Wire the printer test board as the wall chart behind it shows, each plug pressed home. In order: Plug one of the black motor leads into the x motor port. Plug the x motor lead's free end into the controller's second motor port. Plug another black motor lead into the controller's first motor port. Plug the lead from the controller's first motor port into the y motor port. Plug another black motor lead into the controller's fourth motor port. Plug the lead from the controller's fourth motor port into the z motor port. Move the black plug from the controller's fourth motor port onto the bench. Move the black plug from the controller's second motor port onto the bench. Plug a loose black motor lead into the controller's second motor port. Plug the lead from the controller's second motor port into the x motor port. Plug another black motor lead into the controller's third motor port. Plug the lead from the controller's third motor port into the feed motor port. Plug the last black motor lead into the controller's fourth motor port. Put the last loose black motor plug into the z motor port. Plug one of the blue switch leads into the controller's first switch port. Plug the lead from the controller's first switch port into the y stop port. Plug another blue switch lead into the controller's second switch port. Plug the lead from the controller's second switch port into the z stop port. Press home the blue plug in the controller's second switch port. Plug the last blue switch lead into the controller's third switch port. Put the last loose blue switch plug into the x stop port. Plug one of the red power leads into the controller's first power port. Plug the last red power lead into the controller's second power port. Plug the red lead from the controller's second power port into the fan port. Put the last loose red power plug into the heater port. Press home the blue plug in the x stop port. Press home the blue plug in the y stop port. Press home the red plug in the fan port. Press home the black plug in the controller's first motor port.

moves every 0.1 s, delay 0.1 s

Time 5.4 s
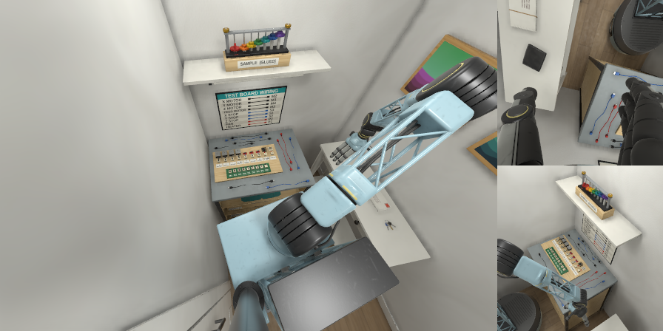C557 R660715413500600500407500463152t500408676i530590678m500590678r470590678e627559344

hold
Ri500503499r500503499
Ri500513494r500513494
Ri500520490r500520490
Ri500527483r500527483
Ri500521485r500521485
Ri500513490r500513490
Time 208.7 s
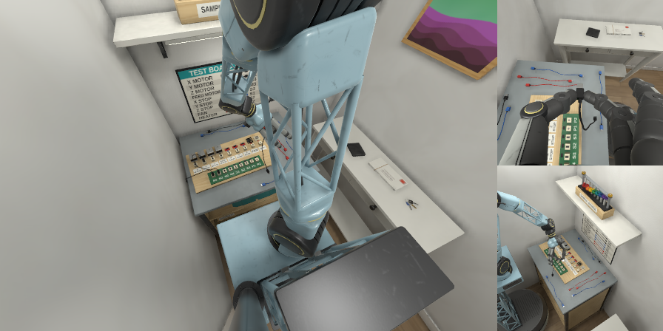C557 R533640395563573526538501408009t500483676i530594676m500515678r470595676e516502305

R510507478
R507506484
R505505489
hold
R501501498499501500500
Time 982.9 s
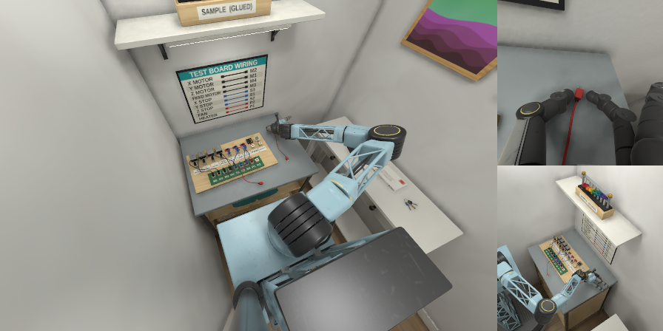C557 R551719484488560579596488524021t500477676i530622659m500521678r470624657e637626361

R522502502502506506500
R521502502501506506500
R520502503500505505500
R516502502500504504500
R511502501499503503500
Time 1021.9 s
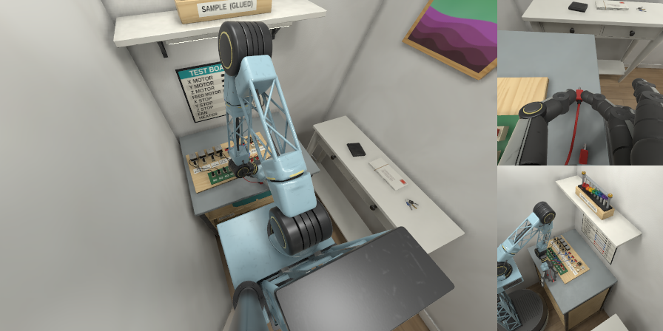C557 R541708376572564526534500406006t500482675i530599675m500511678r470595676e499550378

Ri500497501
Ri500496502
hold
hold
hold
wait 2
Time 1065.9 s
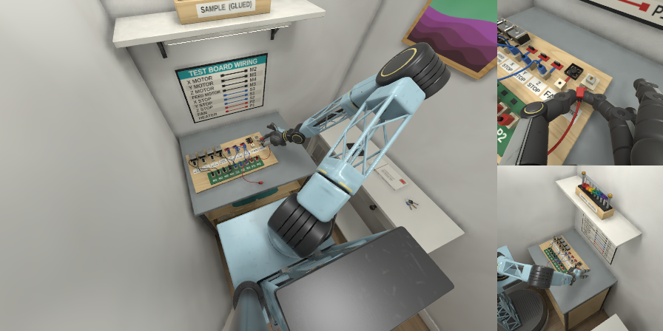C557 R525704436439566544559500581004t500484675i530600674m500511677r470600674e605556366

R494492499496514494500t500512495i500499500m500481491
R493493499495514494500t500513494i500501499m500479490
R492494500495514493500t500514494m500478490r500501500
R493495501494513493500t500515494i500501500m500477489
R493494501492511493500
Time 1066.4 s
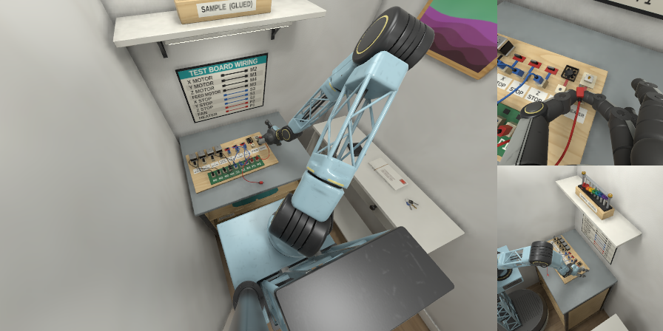C557 R523701436455574550575500566004t500484675i530598674m500511677r470599674e583543369

R494494501490510492500t500516493i500499501m500475487r500498501
R494495501488509492500i500497501m500474487r500497501
R493495501488508492500
R494496500488508492500t500517493i500497501r500497501
R494495501488508492500
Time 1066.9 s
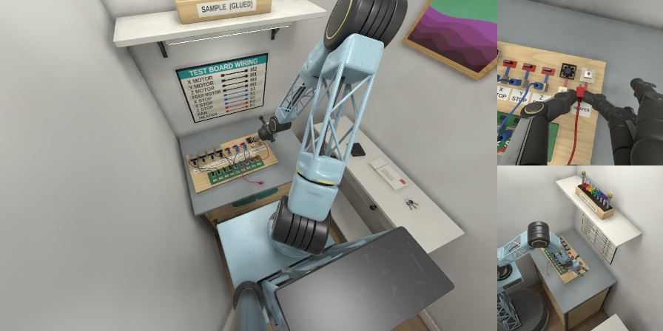C557 R520699436475588541586501551003t500484675i530596675m500511677r470596675e557531367

R493497501487507492500
R494497502487505492500
R493498503486503492500
R492498503486502492500
R492499504485501492500
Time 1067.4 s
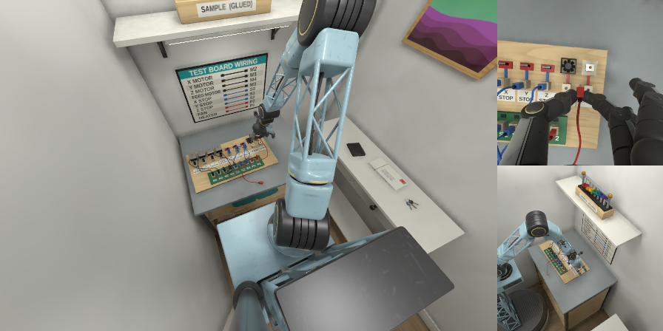C557 R517698436490597521591500542003t500485675i530595676m500511677r470595676e542530368

R492499504485501492500
R492499504485501493500
R493500502485501493500
R494500501486501493500e489517517
R494501500486500493500
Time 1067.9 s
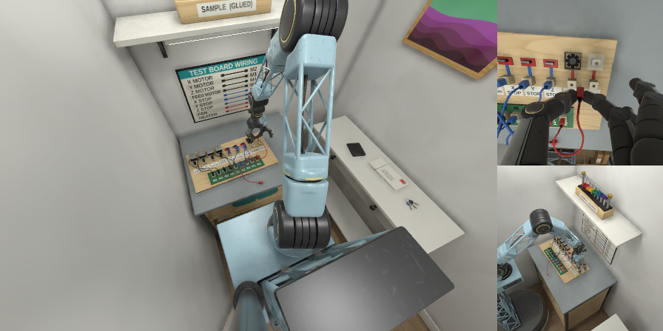C557 R513698436502600495591500540003t500485675i530595676m500511677r470595676e535537375

R494501499485500493500
R494502498485500493500
R493503498485500493500
R493503499485500493500
R494505500485500494500
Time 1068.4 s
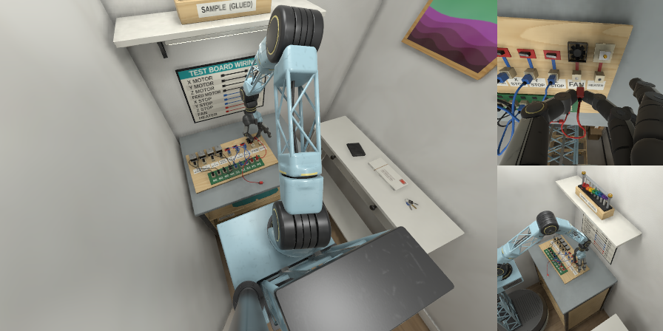C557 R510698435513595472592499540003t500485675i530595676m500511677r470595676e529546382

R497507501486500494500
R499510501487499494500
R499511501489499495500
R499511501492500497500
R500508500495500498500t500513494i500499501m500477489r500499501
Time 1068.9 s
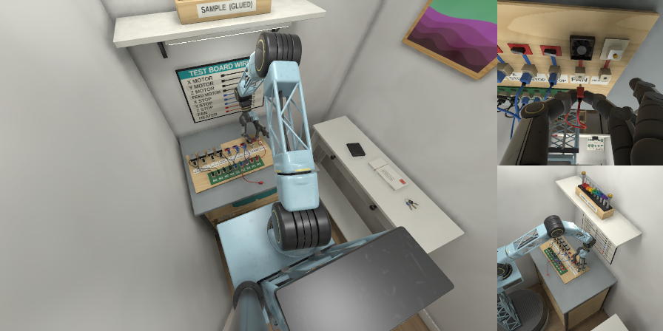C557 R509702434523584451591499541003t500485675i530595676m500511677r470595676e523562392

R500505500497500499500t500508497i500498501m500485494r500498501
Rt500506498m500488495e502505502
R500500500i500499500r500499500
hold
Ri500501500r500501500
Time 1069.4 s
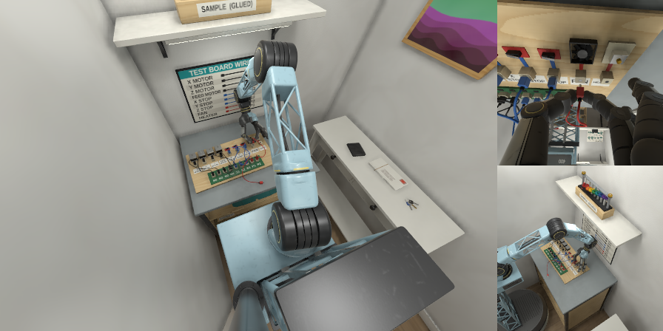C557 R509704434524581447591500541005t500484675i530593676m500512678r470593677e522566394

hold
hold
R501502499500500499500
R501503498501500499500
R500504498
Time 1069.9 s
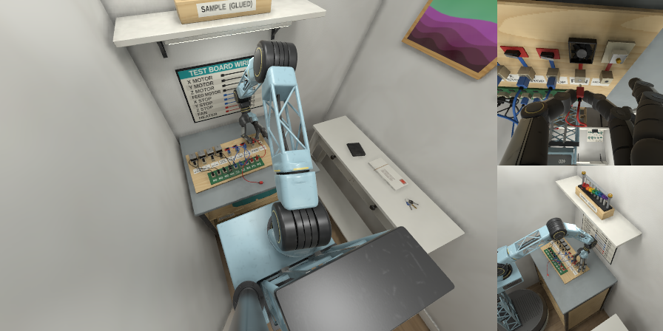C557 R509704434525581447591499541005t500484676i530594676m500512678r470594677e522566394

R500504499
hold
R500502500
R500502499
R500503499
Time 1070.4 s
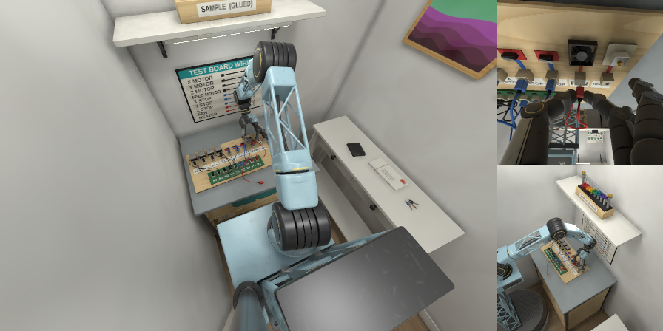C557 R509706434525581447591499541005t500484676i530594676m500512678r470594677e522567394

hold
R500502500
R500502500
R500502500
hold
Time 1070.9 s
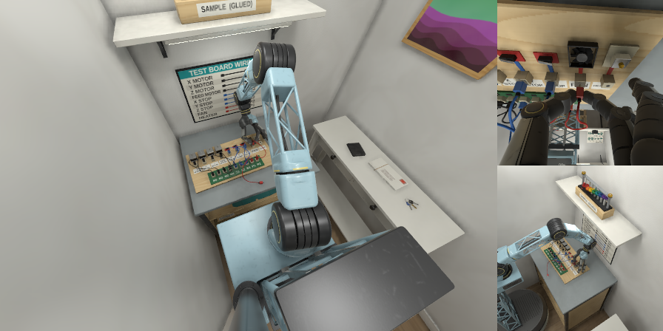C557 R509707434525581447591499541004t500484675i530594676m500511677r470594677e521568395

hold
hold
hold
hold
hold
hold
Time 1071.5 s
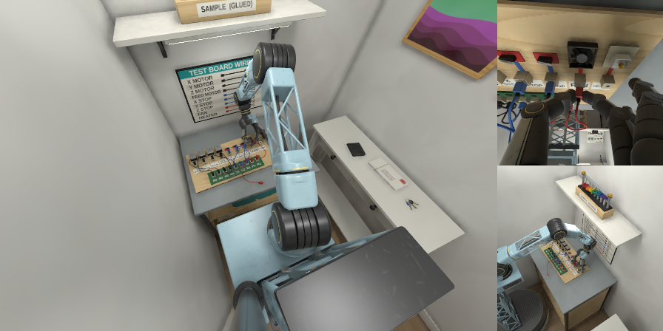C557 R509707434525581447591499541004t500484676i530594676m500511677r470594677e521568395

hold
hold
hold
hold
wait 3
Rt500508496m500487494
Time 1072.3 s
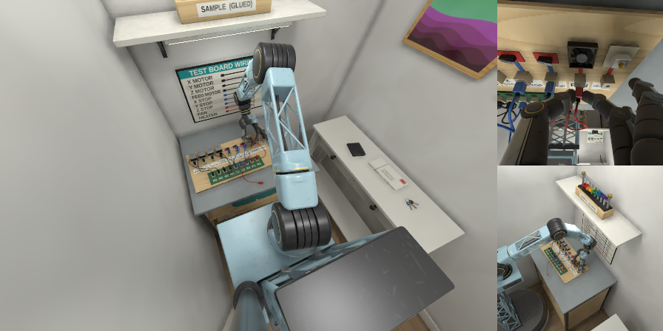C557 R509707434525581447591499541005t500483676i530594676m500512677r470594677e521568395

Rt500508497m500488495
hold
hold
Rt500509496m500486494
Rt500510496m500485494
R499501500t500511495m500483492
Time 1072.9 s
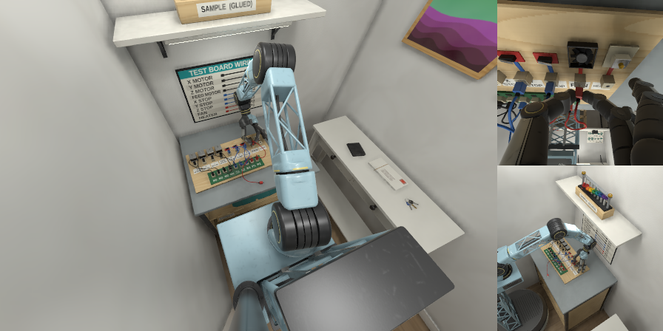C557 R509707434525581447591499541005t500483676i530594676m500512677r470594677e521568395

Rt500512495m500482492
R499502501
R500502501t500514494m500478489
R500503500t500516493m500474487
R500503500t500519491m500471484
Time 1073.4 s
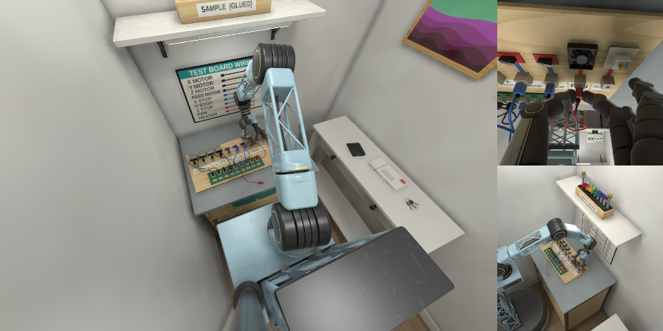C557 R509707434525581447591498541005t500484675i530594676m500512677r470594677e521568395

R500504500t500521490m500468482
R499506500t500523489m500465480
R499507500
R499507499
hold
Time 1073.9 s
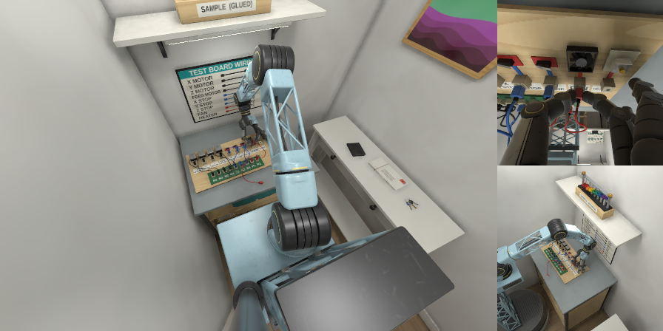C557 R509709434525581447591498541004t500485675i530594676m500512677r470594677e521570396

hold
R499504499
R499502499
R500499499
R500498500
R500497500
hold
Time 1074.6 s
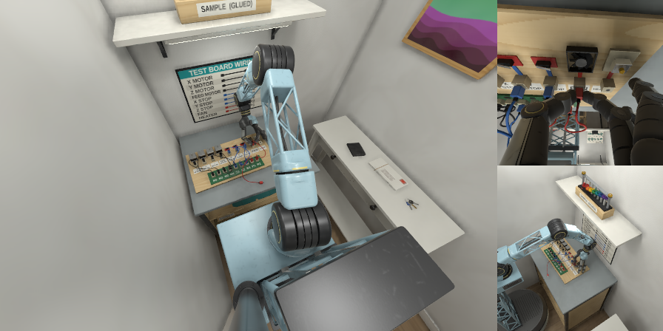C557 R509709434525581447591499541004t500485675i530594676m500512677r470594677e521569395

hold
R500498500t500516493m500474487
R500499500t500505498m500492497
R499499500t500499500m500500501
R499498500m500501500
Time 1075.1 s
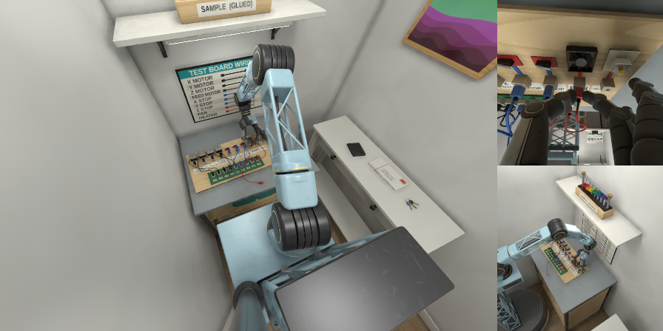C557 R509709434525581448591499541007t500483675i530594676m500513678r470594677e521569395

R498496501
R497492503t500499500m500500499
R496487506t500497500m500501499
R496481509t500498499i500504498m500499498r500504498e502494498
R495475511t500496500i500506497m500503499r500506497
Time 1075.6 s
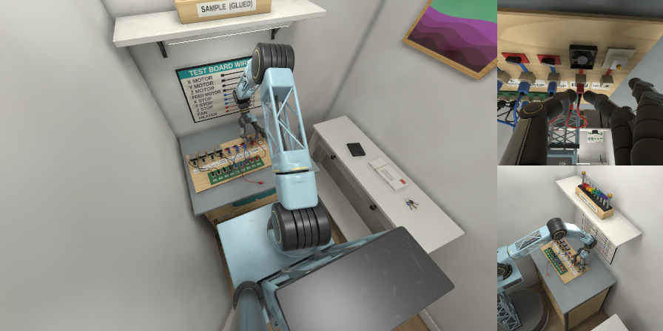C557 R507705436525582448591499541011t500481675i530594676m500516678r470594677e521568395

R496473512t500495500i500516491m500506500r500517491
R498478510502501501500i500520488m500506501r500517490
R501484507504503502500i500519487m500504501r500516489
R504484506507506503500t500498501i500512491r500512491
R506481505510507504500i500508494r500510492
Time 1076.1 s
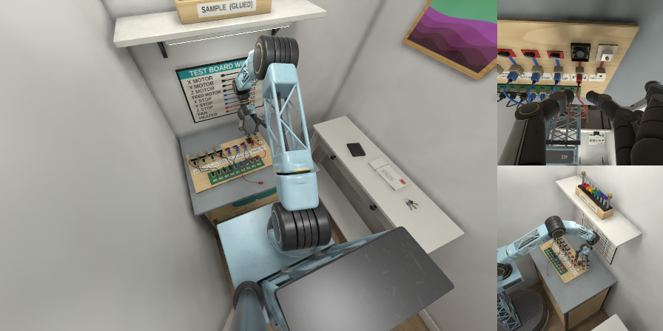C557 R507693441520585451593499537022t500476675i530619661m500521678r470618663e523560391

R508479504511509504500i500505496m500501500r500507494
R511480502510510504500
R514484501509511503500i500501499e520473482
R516487499509512502500i500501499
R517488496510512502500
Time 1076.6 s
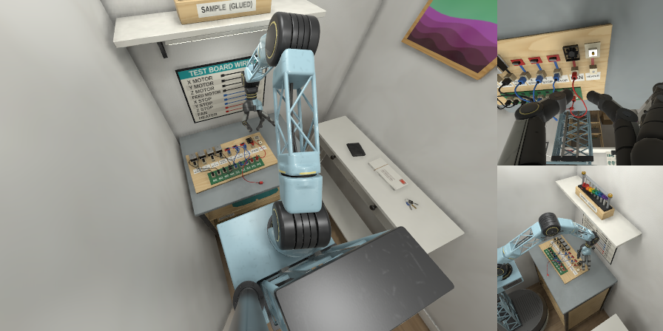C557 R511685443509593463598499521024t500475676i530624657m500522678r470624657e530548384

R516490496510512502500
R516492496509512501500
R515494496508512500500
R515494495507512500500
R515495493507513500500
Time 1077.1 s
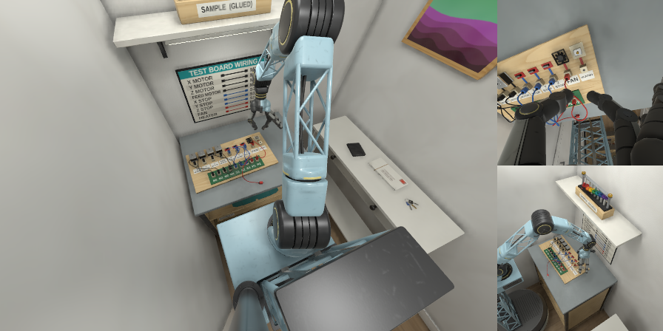C557 R520680441500598479600499497024t500475676i530624657m500522678r470624657e537534372

R515496493507513499500
R514497494507513499500
R512497494506511499500
R511498494506509499500
R508498495504507499500
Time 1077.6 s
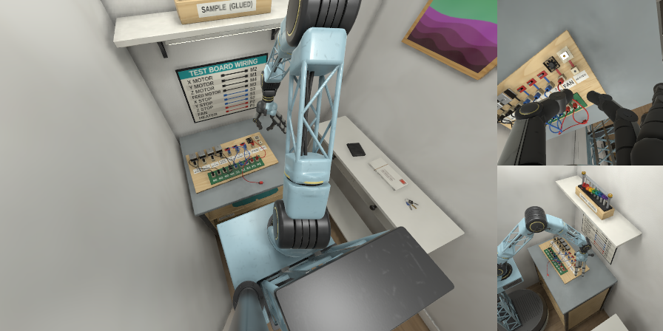C557 R526679438498599490597499478024t500475676i530624657m500522678r470624657e538528366

R506499496503505500500
hold
hold
hold
hold
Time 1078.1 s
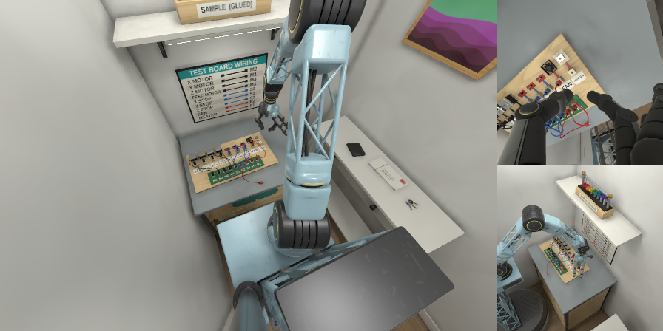C557 R529679437498600494596500472024t500475676i530624657m500522678r470624657e538525362

hold
R498500500
R495501500501501502500
R493502501502501503500
R492502501502501504500
R490501501502501505500
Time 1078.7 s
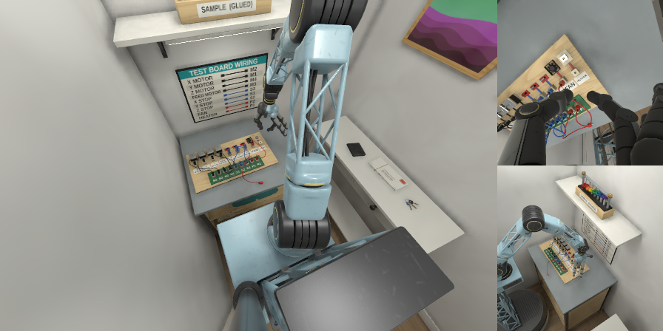C557 R526679437495600495596503471024t500475676i530624657m500522678r470624657e539525362

R487502501503502507500
R486501502504502507500e505499498
R486501503505503508500
R484501504505503508500e506498498
R485501504506504508500
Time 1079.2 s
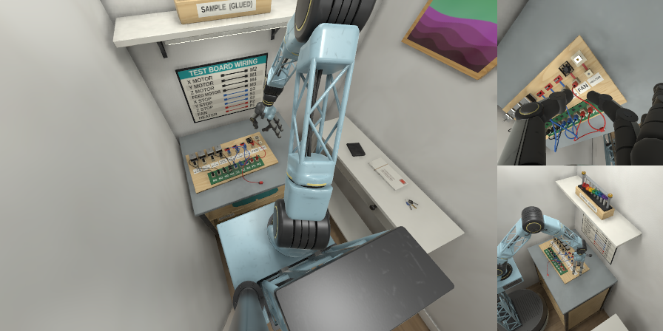C557 R518680439482598503593518468024t500475676i530624657m500522678r470625657e542525362

R485500506506505508500e507498497
R486499506507505508500e508499497
R488498507507506508500
R490497507508507507500e511498496
R493497507508508506500e510498496
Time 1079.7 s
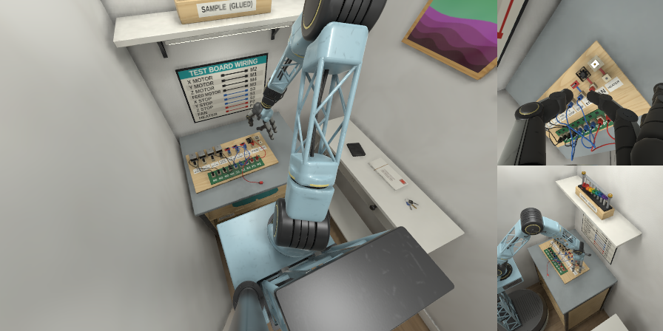C557 R512680442471595515587532462024t500475676i530624657m500522678r470625657e545524361

R495497507508508505500e510498496
R499498507507509504500e512498496
R504498506507510503500e512498496
R506499504506511502500e512498495
R509499502506511501500e512498495
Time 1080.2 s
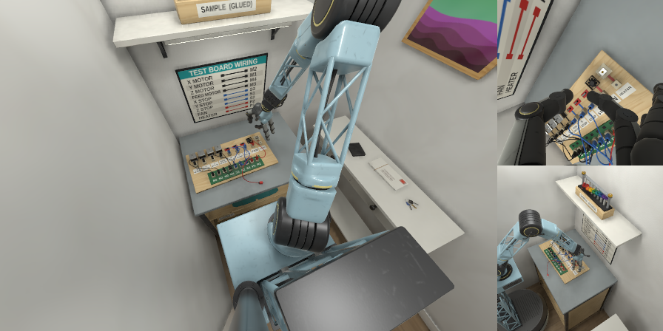C557 R511678446469589533576544453024t500475676i530624657m500522678r470625657e551523358

R513500500505511499500
R516501497504511498500
R518503493502512497500
R520504490501512496500e506497494
R521505487499511495500e505497494
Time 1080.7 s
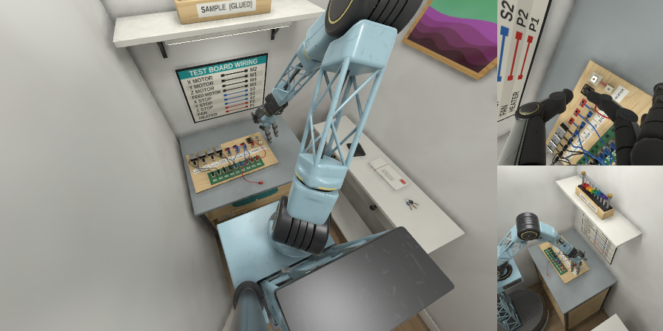C557 R518679445479588543568545442024t500475676i530624657m500522678r470625657e556522356

R522506483498511494500
R525508478496511493500e507497494
R524508474495511493500e508498494
R521507474495509494500e506498495
R520508472494509494500e506498496
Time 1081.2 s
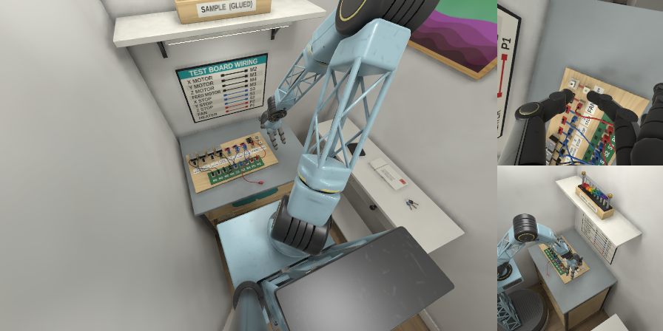C557 R530682435496591541560535428024t500475676i530624657m500522678r470625657e560521353

R519507471493508494500e506498496
R517507469492507494500
R515506469491506495500e505499496
R513505469491506495500
R512504471492505496500e507500497
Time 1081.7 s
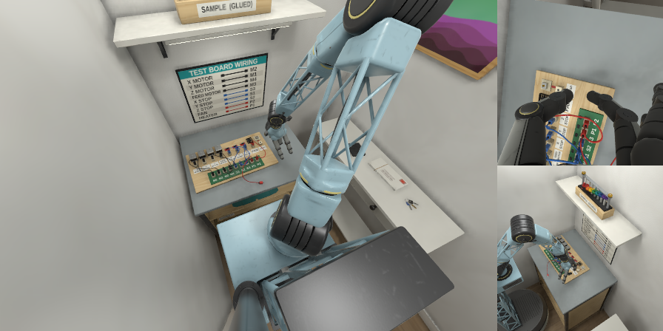C557 R541686417511596527552518416024t500475676i530624657m500522678r470625657e563519349

R509504472492504496500
R508503474492504497500
R506502477493503497500
R505502480494503498500
R503502483495502498500
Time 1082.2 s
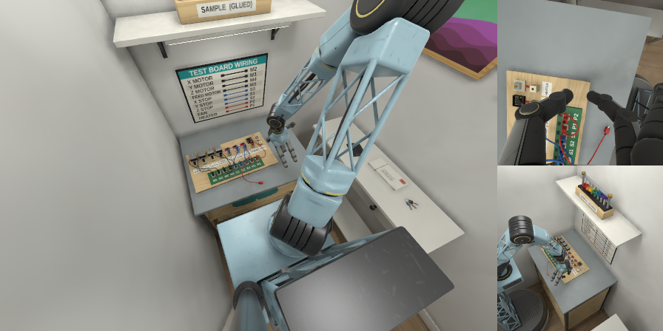C557 R545687405517597515547506412024t500475676i530624657m500522678r470625657e565519348

R503501486496502499500
R502500490497501499500
R501500494498501500500
hold
R500500500499500500500
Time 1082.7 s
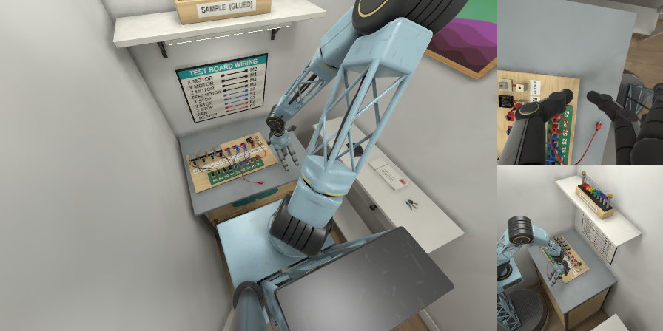C557 R546688399518598510545501411024t500475676i530624657m500522678r470625657e566518347

hold
hold
R500502494501501498500
R499505487503502495500
R496508481504503492500
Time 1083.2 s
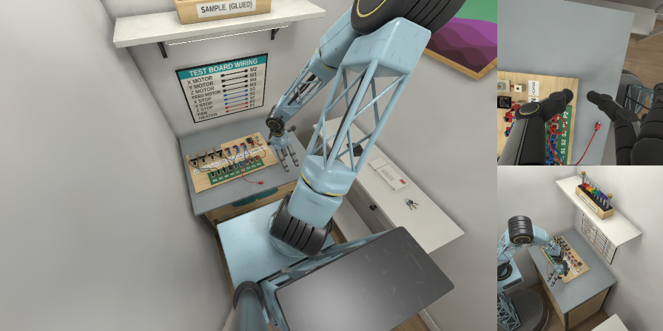C557 R546688398520597510544500410024t500475676i530624657m500522678r470625657e565519348

R494510477505503490500
R492511475505504489500e470507517
R490512473506504488500
R487514474506504487500
R483516477506504487500
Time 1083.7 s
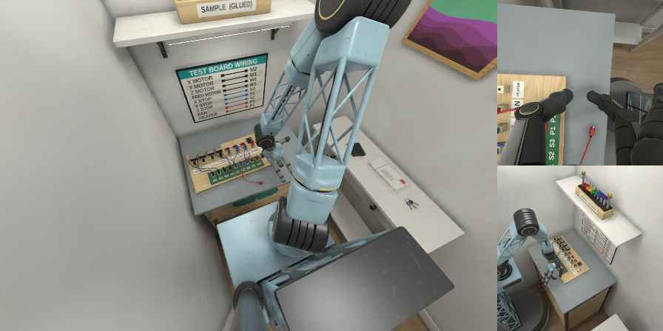C557 R542694385540590518538501408024t500475676i530624657m500522678r470625657e547522358

R480518478506504487500
R480518477506504487500
R478518476506504488500e450542540
R474519477506504488500
R473521479506504488500
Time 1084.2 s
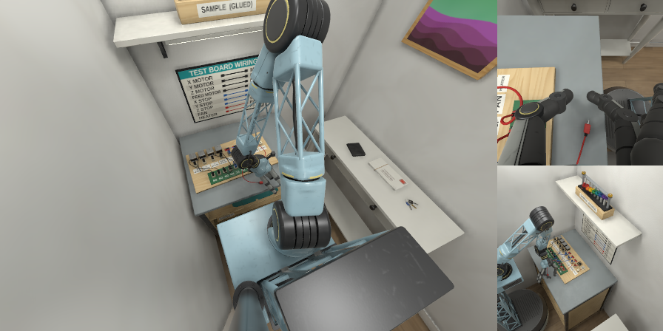C557 R531704373559577524532505405024t500475676i530624657m500522678r470625657e523541377

R472523481506504489500
R474521483504503491500
R478518486503502493500e460538511
R483514490502502496500
R488510494501501497500
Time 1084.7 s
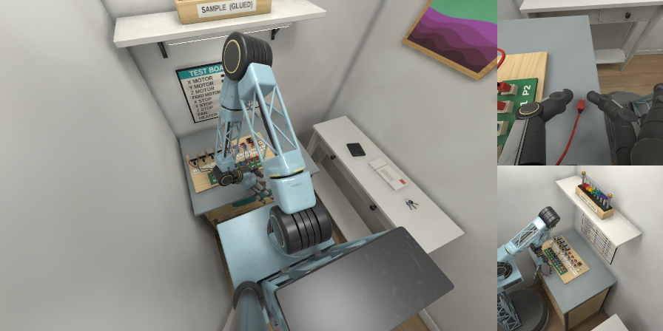C557 R520712365571566526528507404024t500475676i530624657m500522678r470625657e501559385

R493505497
hold
hold
hold
R499503500499501500500t500502500m500499500
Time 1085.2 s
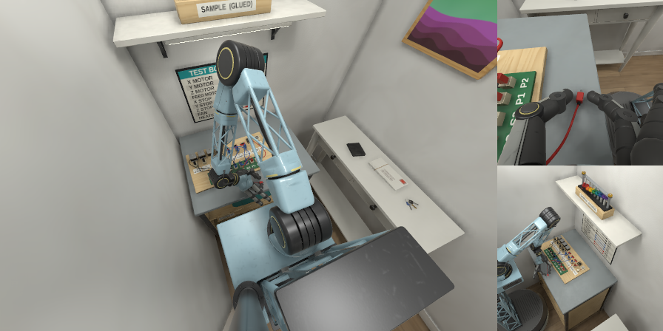C557 R518714364572564526528507404024t500475676i530624657m500522678r470625657e495564386

R498507501498502500500t500501500
R498510501
R499510500499501500500t500502500m500499500
R499509499t500503499m500497499
R500507500t500507498i500496504m500491497r500496504
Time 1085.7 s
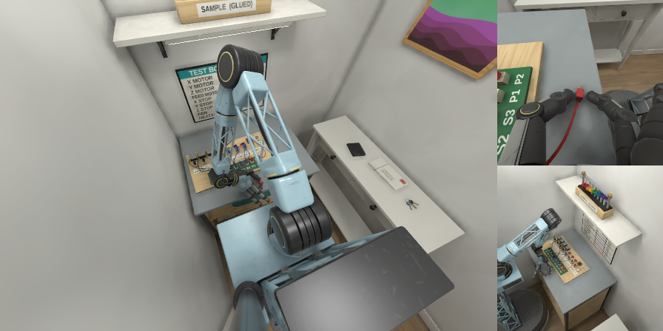C557 R517718364573565523526505403021t500477676i530624657m500521678r470625657e495568388

Rt500502500i500501500m500499500r500501500
Rt500505498i500497502m500492498r500497502
Rt500511496i500496504m500485494r500496503
Rt500516494i500493506m500478491r500493506
Ri500493505m500481492r500494505
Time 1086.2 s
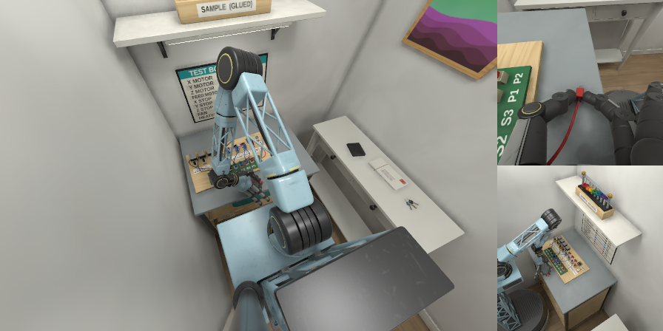C557 R517719365573564523526506404009t500481675i530618663m500513675r470616665e494569388

Ri500492506r500495504
Rt500515494i500493505m500481492r500495503
Ri500493505r500496503
hold
hold
